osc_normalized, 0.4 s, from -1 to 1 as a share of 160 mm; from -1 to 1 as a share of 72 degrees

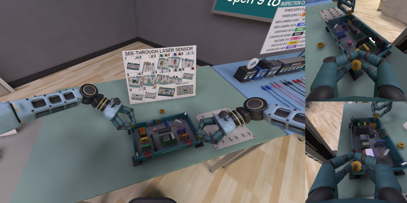R 377 -201 82, -16 80 -57, 98 20 0, 0, tips 18 -9 127, 19 3 124, -19 19 130, -19 -18 129. L 435 93 82, -25 -78 -58, -95 31 0, 0, tips 19 8 126, 19 -3 124, -19 -18 130, -19 19 130. Base. Head 0 47. Camera 134 -1 550, 68 0 -73, 0 -100 0

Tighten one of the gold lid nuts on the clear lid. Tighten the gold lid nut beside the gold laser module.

[0.007, 0.000, 0.001, -0.003, 0.001, -0.105, 0.97, 0.006, 0.005, -0.006, 0.000, -0.010, -0.012, 0.000, -0.007, -0.004, 0.000, 0.004, -0.003, -0.006, 0.003, 0.002, 0.000, 0.002, -0.105, 0.80, 0.000, 0.038, 0.013, 0.000, -0.057, 0.025, 0.000, -0.063, 0.033, 0.000, 0.064, 0.032, 0.000, 0.000, 0.000, 0.000, 0.000]
